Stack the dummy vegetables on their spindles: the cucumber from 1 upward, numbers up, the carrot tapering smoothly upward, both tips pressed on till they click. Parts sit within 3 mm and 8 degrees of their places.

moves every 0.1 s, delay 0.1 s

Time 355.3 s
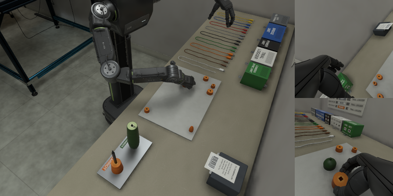C548 R556700457502588547600500494031t513516604i520560605m505560605r492534552l483534546e457660437 L583614471500600500429500570081t513510603i518411604m503410605r489410602l476412586e574575563

R499487501
R499475500r500500498l500500498e500488493
R497463497500502499500e498483490
R490454488500506500500
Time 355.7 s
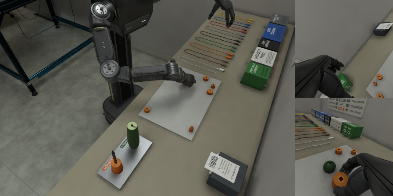C548 R556695457502589546600500494031t512516604i520560605m506560606r492534550l482534544e457659436 L583614471500600500429500570081t513510603i518411604m503410605r489410602l476412586e574575563

R482449478501510500500r500501498l500501499
R473454466501513500500
R467462456501515500500
R462469449500517500500
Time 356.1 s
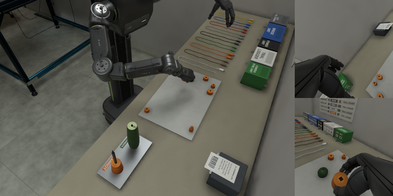C548 R550681449508588546599500483031t512516604i520560605m506560606r492535548l482534543e451652431 L583614471500600500429500570081t513510603i518411604m503410605r489410602l476412586e574575563

R460473446500519500500m499492497r499501499
R459474445500520500500
R459475446500521500500e457479495
R459475446500522500500
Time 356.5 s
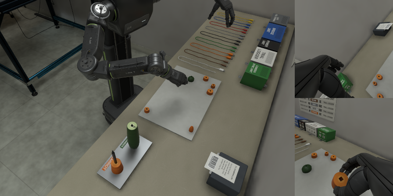C548 R538672432518588544593500463031t512516604i520559605m505560605r491535547l482535543e437647428 L583614471500600500429500570081t513510603i518411604m503410605r489410602l476412586e574575563

R459475446500522500500
R459475446500523500500
R459476446500524500500
R460477446500524501500
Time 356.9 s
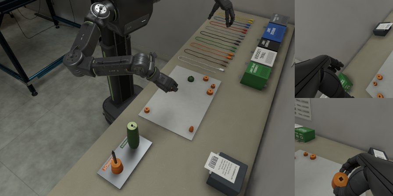C548 R525664414528588538581500441031t512516604i520559605m505560605r491535547l482535543e423640428 L583614471500600500429500570081t513510603i518411604m503410605r489410602l476412586e574575563

R460478446500524501500
R460480446500524500500
R459481446499524500500
R458484446499525500500
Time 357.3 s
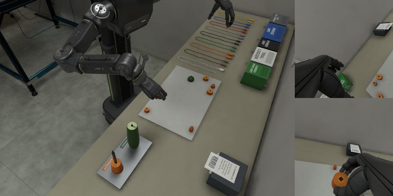C548 R513658396537588530563500422031t512516604i520559605m505560605r491535547l482535543e414635429 L583614471500600500429500570081t513510603i518411604m503410605r489410602l476412586e574575563

R458485446499524500500
R458488445500524500500e491489502
R458490444500524500500
R458493444499523501500t499514497i500494499r500501500l500501500
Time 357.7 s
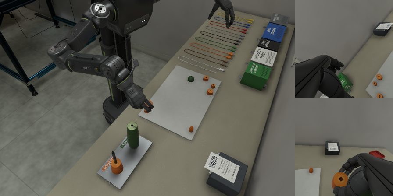C548 R500653377544588519540500408031t512516604i520559605m505560605r491535547l482535543e409631431 L583614471500600500429500570081t513510603i518411604m503410605r489410602l476412586e574575563

R458495444499522501500
R458496443499521501500
R458498443499520500500
R459500443499519500500
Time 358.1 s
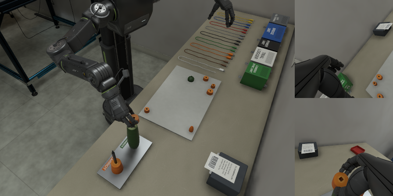C548 R486652359547588508517501401031t511516604i520559605m505560605r491536547l482535543e409630431 L583614471500600500429500570081t513510603i518411604m503410605r489410602l476412586e574575563

R460502445499518500500
R463507450499516501500
R469514459499513501500
R479518472499509501500
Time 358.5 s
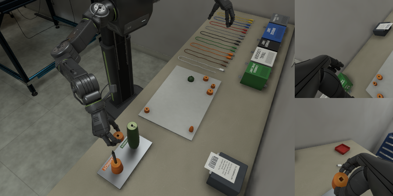C548 R473653341548588500498501400031t511516604i520559605m505560605r491536547l482535543e414630429 L583614470500600500429500570081t513510603i518411604m503410605r489410602l476412586e574575563

R488519484
R494514493
R498508498t502515497
hold
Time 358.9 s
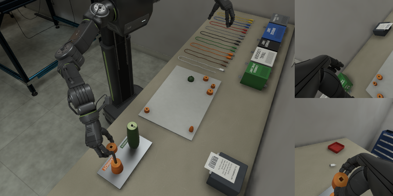C548 R469659335547588497492500400031t511516604i520559605m505560605r491536547l482535543e418631428 L583614470500600500429500570081t513510603i518411604m503410605r489410602l476412586e574575563

hold
hold
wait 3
R501498503
hold
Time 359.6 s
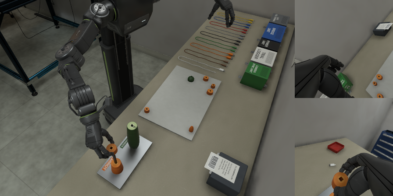C548 R469659334547588496492500400031t512516604i520559605m505560605r491536547l482535543e418632428 L583614470500600500429500570081t513510603i518411604m503410605r489410602l476412586e574575563

hold
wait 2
R500500502500499502500
R500501501500498503500
R501505501
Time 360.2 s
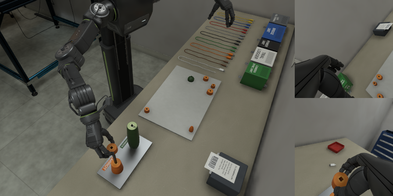C548 R469659335546589496492500400031t512516604i520559605m505560605r491536547l482535543e418632428 L583614470500600500429500570081t513510603i518411604m503410605r489410602l476412586e574575563

R500508501500499502500
R500511501
R499513502
R500516502
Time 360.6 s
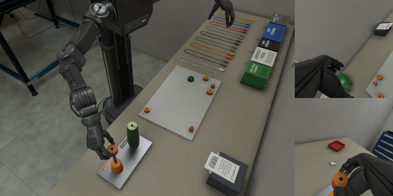C548 R469662334544590497494500400031t512516604i520559605m505560605r491536547l482535543e419632427 L583614470500600500429500570081t513510603i518411604m503410605r489410602l476412586e574575563

R500521502
R500531502e502508501
R500539502
R500542502
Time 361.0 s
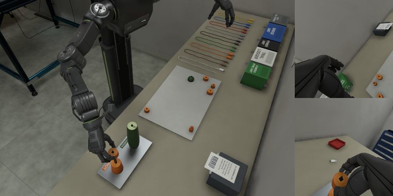C548 R469669334544590497494500400031t512516604i520559605m505560605r491536547l482535543e419635428 L583614471500600500429500570081t513510603i518411604m503410605r489410602l476412586e574575563

R500539502
R500531502
R499522502
R500512502
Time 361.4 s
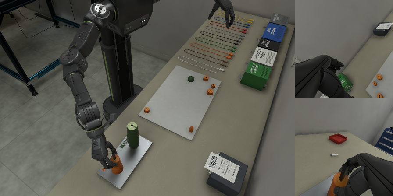C548 R469682334544590497494500400031t512516604i520559605m505560605r491536547l482535543e420639428 L583614470500600500429500570081t513510603i518411604m503410605r489410602l476412586e574575563

hold
hold
hold
hold
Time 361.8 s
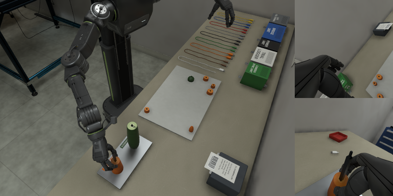C548 R469685334544590497494500400031t512516604i520559605m505560605r491536547l482535543e421640428 L583614471500600500429500570081t513510603i518411604m503410605r489410602l476412586e574575563

Rt500507499i499497500m500496499
Rt499500500i500499500m500499500
Rt500499500i500501500m500501500
Rt500499500i500502500m500502500
R500499502t500498500i500502500m500502500
Rt500497500i500503500m500503500
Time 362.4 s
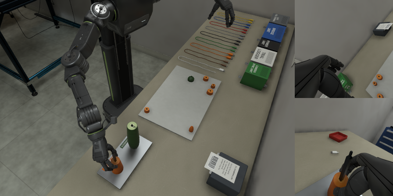C548 R469685334544590497494500400035t512514605i520561605m505562605r491536547l482535543e421640428 L583614471500600500429500570081t513510603i518411604m503410605r489410602l476412586e574575563

Rt500493500i500509500m500508500r500498502l500498502
Rt501495500r500498503l500499502
Rr500499506l500498504
Rr500499505
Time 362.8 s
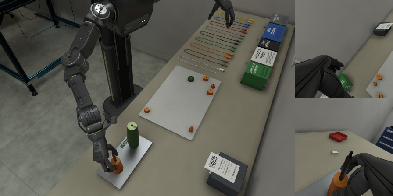C548 R469685334544590497494500400048t512509605i520569606m505569605r491534550l482534545e421640428 L583614470500600500429500570081t513510603i518411604m503410605r489410602l476412586e574575563

Rm501501500
Rr500500502l501500501
R500494502r500500502l501500501
R500486502l500500501
R500472502l500500501
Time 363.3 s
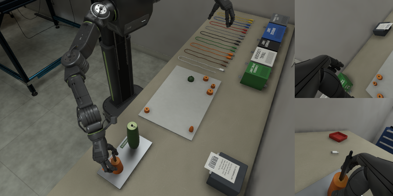C548 R469685334544590497494500400050t513508605i520570605m506570605r492534555l482533548e421640428 L583614470500600500429500570081t513510603i518411604m503410605r489410602l476412586e574575563

R500458502l500500501
R500445502l500500501
R499435502
R504433506500499500500
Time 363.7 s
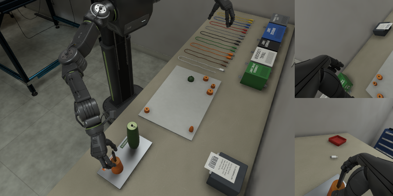C548 R469674334544590497494500400050t513508605i520570605m506570605r492534556l482533549e419636428 L583614470500600500429500570081t513510603i518411604m503410605r489410602l476412586e574575563

R511436513500498500500l501500501
R523450523500496500500
R536469535500493500500e494492501
R546485544500490500500
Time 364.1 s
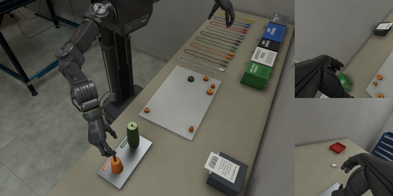C548 R472654337544590498495500400050t513508605i520570605m506570605r492534556l482533550e418630427 L583614471500600500429500570081t513510603i518411604m503410605r489410602l476412586e574575563

R551494549501488499500
R553498552501487499500
R554500552501485499500
R555502552501484499500
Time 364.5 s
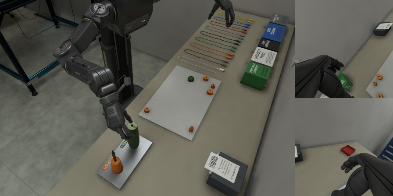C548 R488651351544590503506500400050t513508605i520570605m506570605r492534556l482533550e417630428 L583614471500600500429500570081t513510603i518411604m503410605r489410602l476412586e574575563

R555503552501484499500
R555505552501483499500e518506496
R555507552501483499500
R555508552501482499500
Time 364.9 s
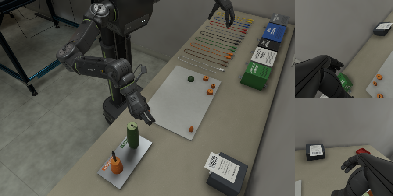C548 R505652367543590510523500403050t513508605i520570605m506570605r492534556l482533550e420632427 L583614471500600500429500570081t513510603i518411604m503410605r489410602l476412586e574575563

R554510552501482499500
R554512551500481499500
R553514550500481499500
R553517550500481500500
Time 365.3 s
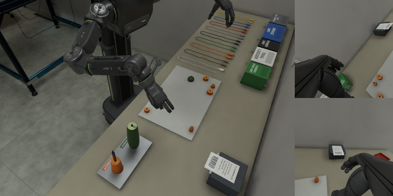C548 R522655383541589519542500409050t513508605i520570605m506570605r492534556l482533550e427635426 L583614471500600500429500570081t513510603i518411604m503410605r489410602l476412586e574575563

R552519550501482500500e537510500
R552520550501482499500
R552520549500482499500
R552521549500482499500
